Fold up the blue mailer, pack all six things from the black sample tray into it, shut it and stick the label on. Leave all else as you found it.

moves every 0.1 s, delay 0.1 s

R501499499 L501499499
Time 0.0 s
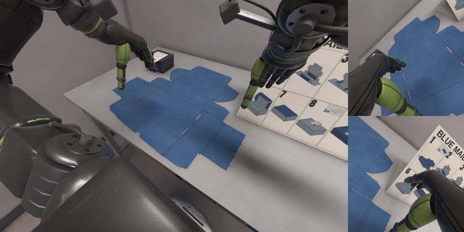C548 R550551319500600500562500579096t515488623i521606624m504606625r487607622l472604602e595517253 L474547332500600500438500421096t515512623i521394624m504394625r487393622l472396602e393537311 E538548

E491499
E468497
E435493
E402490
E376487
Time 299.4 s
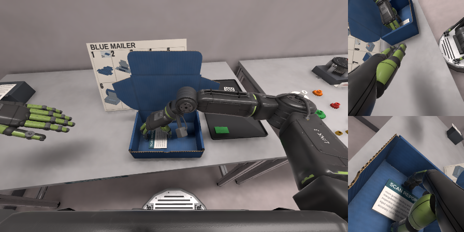C552 R481616318499600500400499498083t515498624i524595625m507596625r490540565l479539559e581568310 L395582295487599495407486467029t555396574i527357597m504347602r483355598l460378585e366561227 E500552

R504464499
R511460499500501500500
R520461498
R532468498500502500500
R540477498500503500500
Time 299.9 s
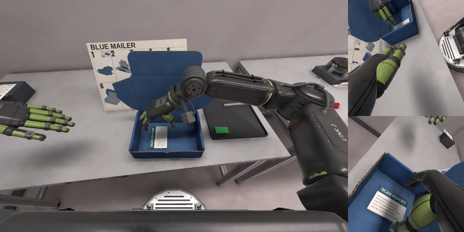C552 R486599317499600500400499500083t515498624i524595625m507596625r490540566l479539559e585560310 L395583295487599495407486467029t555396574i527357597m504347602r483355598l460378585e366561227 E500552

R545487500500504500500
R549495501499505500500
R549499501499505500500
R548499500500505499500e536496468
R548499500500505499500
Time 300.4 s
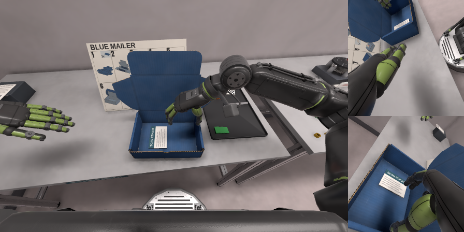C552 R510592318498600500400498508083t515498624i524595625m507596625r490540566l479539559e606558297 L395582295487599495407486467029t555396574i527357597m504347602r483355598l460378585e366561227 E500552

R548500501500505500500
R548501503499505500500
R548502504499505500500
R546503507500505499500
R544505510500506499500
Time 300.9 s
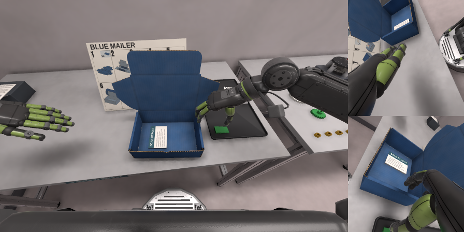C552 R536593319498600500402498517083t515498624i524595625m507596625r490540566l479539559e622557276 L395582295487599495407486467029t555396574i527357597m504347602r483355598l460378585e366561227 E500552

R541506516500506500500
R539507523500506500500e506496486
R533509530500505500500
R527511536500505500500
R516511541500505499500
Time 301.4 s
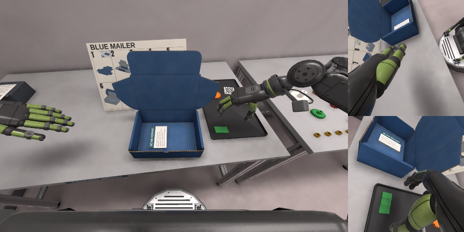C552 R558596330498600501404498528083t515498624i524595625m507596625r490540566l479539559e627556266 L394582295487599495407486467029t555396574i527357597m504347602r483355598l460378585e366561227 E500552

R507509544500505499500
R500507545500504499500
R496506544500504500500
R494506545501504500500
R494506545501504499500e475501533
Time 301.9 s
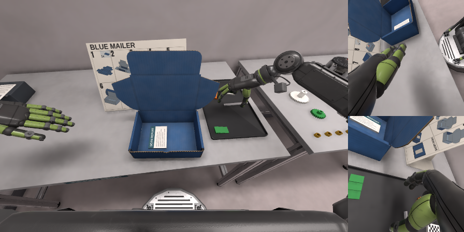C552 R561602353498600499407499536083t515498624i524595625m507596625r490540566l479539559e619560281 L395582295487599495407486467029t555396574i527357597m504347602r483355598l460378585e366561227 E500552

R493507545501503499500
R493508544501503500500
R491512540501503500500
R490515534501503500500
R493518520
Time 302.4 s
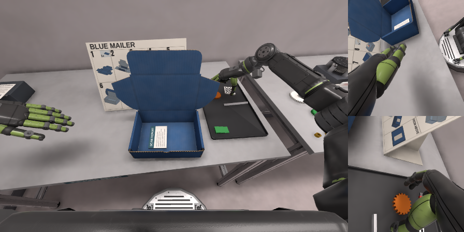C552 R558607377498600499409499541083t515498624i524595625m507596625r490540566l479539559e603562298 L395582295487599495407486467029t555396574i527357597m504347602r483355598l460378585e366561227 E500552

R497519506
R500512500
R501503499501501500500
hold
hold
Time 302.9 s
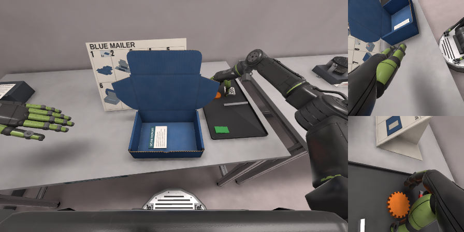C552 R556614382498600500410499543083t515498624i524595625m507596625r490540566l479539559e597565302 L395582295487599495407486467029t555396574i527357597m504347602r483355598l460378585e366561226 E500552

hold
hold
R501500499
R501501500500500499500
R500502501
R500503501
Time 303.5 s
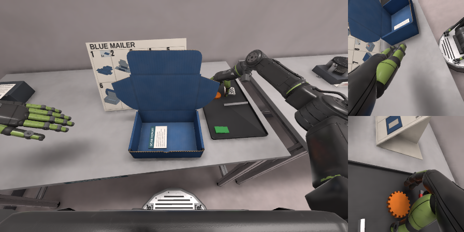C552 R556615383499600500410499543083t515498624i524595625m507596625r490540566l479539559e597565302 L395582295487599495407486467029t555396574i527357597m504347602r483355598l460378585e366561227 E500552

R501503500
R501503500
R501503500
R501503499
R500503499
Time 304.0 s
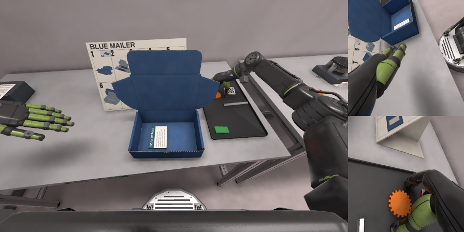C552 R556617383500600500410499543083t515498624i524595625m507596625r490540566l479539559e596566303 L395582295487599495407486467029t555396574i527357597m504347602r483355598l460378585e366561226 E500552

R500503499
R501503499
R501499499
Rm499500500
hold
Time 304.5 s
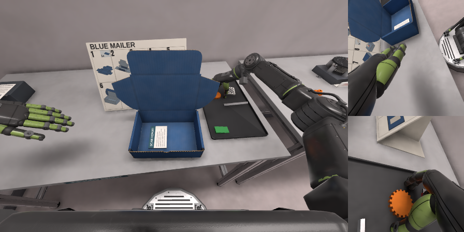C552 R556618383499600500410499543083t515498624i524595625m506596625r490540566l479539559e596567303 L395582295487599495407486467029t555396574i527357597m504347602r483355598l460378585e366561227 E500552

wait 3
Rt500504500i500496500m501496500
Rt500505500i500494500m501495500
Rt499505500i500494500m500495500
Rt499505500i500494500m500495500
Rt500505500i500494500m500495500
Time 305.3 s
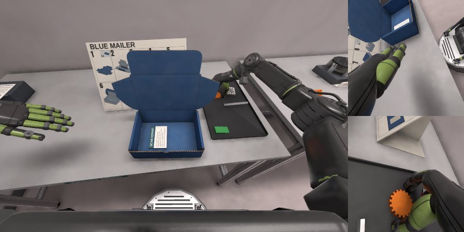C552 R556618383500600500410499543072t515503624i524589625m506591625r490540566l479539559e596567303 L395582295487599495407486467029t555396574i527357597m504347602r483355598l460378585e366561227 E500552

Rt500505500i500494500m500495500
Rt500504500i500495500m500495500
Rt500504500i500495500m500495500
Rt500504500i500495500m500495500
R501500499t500504500i500495500m500495500
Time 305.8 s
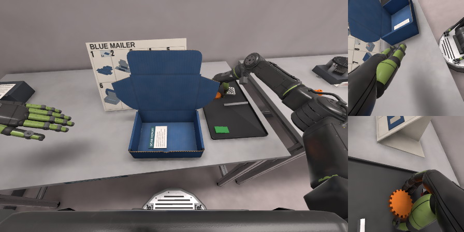C552 R556618383500600500410499543057t515509624i524581625m506583625r490540566l479539559e596567303 L395582295487599495407486467029t555396574i527357597m504347602r483355598l460378585e366561227 E500552

Rt500499500i500500501m500495500
Ri500501500m500495500
R501501500m500495500
Rm500495500
R501500499t500506500i500497500m500499500
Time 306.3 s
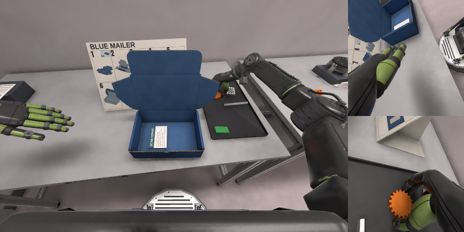C552 R556618383499600500410499543056t515508624i524580625m506576625r490540566l479539559e595567303 L395582295487599495407486467029t555396574i527357597m504347602r483355598l460378585e366561227 E500552

Rt500512499i499494499m500498499r500500498l500500498
Rt500517499i499493500m500496499r500500497
Rt500514499l501500497
Rt501515499i500493500m500493499r500500497
Ri500492499r500500497l501501498
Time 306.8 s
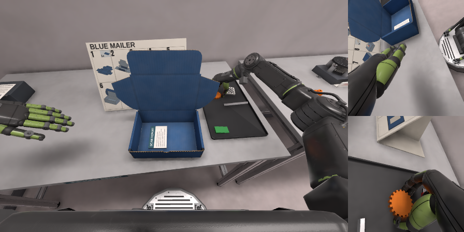C552 R556618383500600500410499543052t515511624i524579626m506577625r490540563l479539557e596567303 L395582295487599495407486467029t555396574i527357597m504347602r483355598l460378585e366561227 E500552

Rt501514499l500500498
Rr500500497l500500498
hold
Ri499493499r500501497l500501498
hold
R501499499
R500493499r500501498l500501498
R500485498
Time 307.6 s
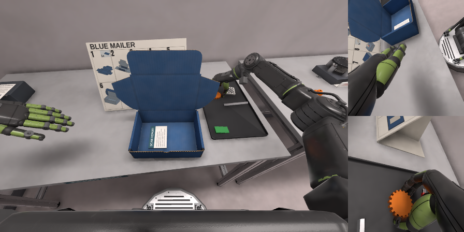C552 R556618383500600500410499543052t515511624i524578625m507576625r490541558l479541553e596567303 L395582295487599495407486467029t555396574i527357597m504347602r483355598l460378585e366561227 E500552

R501476493500500500500
R504471485r500502499
R507473475500499500500
R508479466
R508485460499498500500
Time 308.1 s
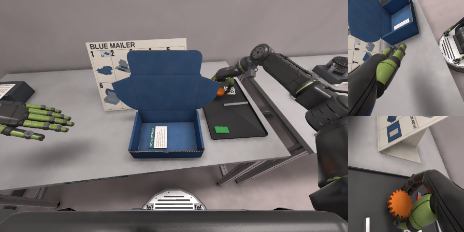C552 R558606375500600500410500543052t515511624i524578625m507576625r490543556l478542551e606562295 L395582295487599495407486467029t555396574i527357597m504347602r483355598l460378585e366561226 E500552

R507489457499497500500e530493470
R506490456500497500500
R506490455500497501500
R506491456499497501500
R504493455499497500500
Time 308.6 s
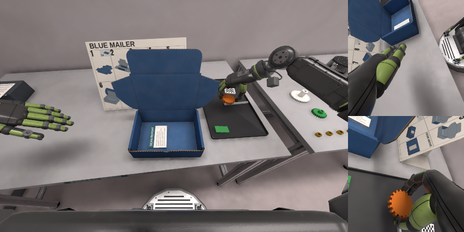C552 R561600354500600501408500539052t515511624i524578625m507576625r490543556l478542551e619559282 L395581295487599495407486467029t555396574i527357597m504347602r483355598l460378585e366561227 E500552

R499492456499496500500
R493490459499495501500
R486489462499495501500
R479489466499495500500e505492490
R471490472499495500500
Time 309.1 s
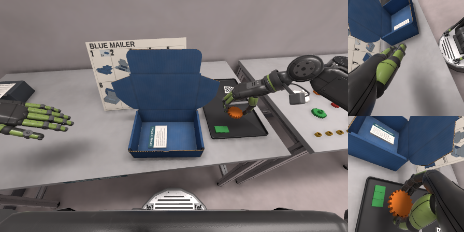C552 R558595332500600500405500532052t515511624i524578625m507576625r490543556l478542551e626557268 L394581295487599495407486467029t555396574i527357597m504347602r483355598l460378585e365561227 E500552

R465491479500494500500
R461493486500494500500
R458494492499494501500
R458495496499494501500
R460496498500495500500
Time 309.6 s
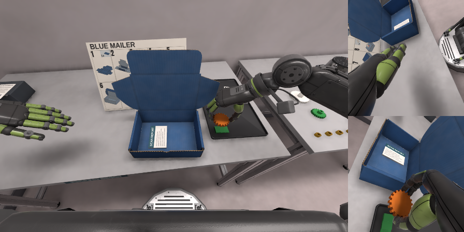C552 R536591321500600500402500520051t515511624i524578625m507576625r490543556l478542551e620557280 L395582295487599495407486467029t555396574i527357597m504347602r483355598l460378585e366561227 E500552

R460498499500495500500
R459501499500495501500e473500532
R459505501500495501500
R461510504501495501500
R470523504500496500500
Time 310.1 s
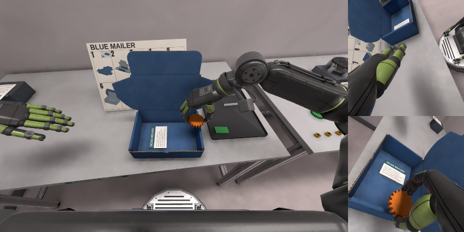C552 R516592321500600499401500512051t515511624i524578625m507576625r490543556l478542551e609558294 L395582295487599495407486467029t555396574i527357597m504347602r483355598l460378585e366561227 E500552

R482535504500497500500
R492539503
R498537501501500501500
R501530499
R501523499e501508498
